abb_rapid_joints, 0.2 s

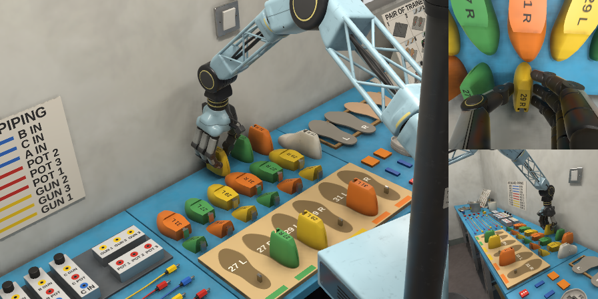R joints 4 61 18 73 -22 41 -85, 915 97 67, 13 3 -99, -25 97 0, 32, tips 0 -28 175, 30 22 177, 0 27 178, -30 26 178. Torso joints 530. Camera -557 700 1067, 78 -33 -53, -44 -89 -9
MoveAbsJ [3.9,61.4,17.7,72.7,-22.0,41.2,-84.7], vmax, fine, tool0;
g_MoveTo 31.9;
Set_thumb [0.0,-28.1,175.2];
Set_index [30.3,21.8,177.2];
Set_middle [0.0,27.2,178.1];
Set_ring [-30.3,26.1,178.3];
Set_torso [529.9];

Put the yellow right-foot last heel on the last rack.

MoveAbsJ [4.2,59.1,18.3,73.5,-21.6,42.7,-84.8], vmax, fine, tool0;
g_MoveTo 17.2;
Set_thumb [0.0,-6.0,166.9];
Set_index [30.3,13.8,174.8];
Set_middle [0.0,13.8,174.2];
Set_ring [-30.3,12.1,174.2];
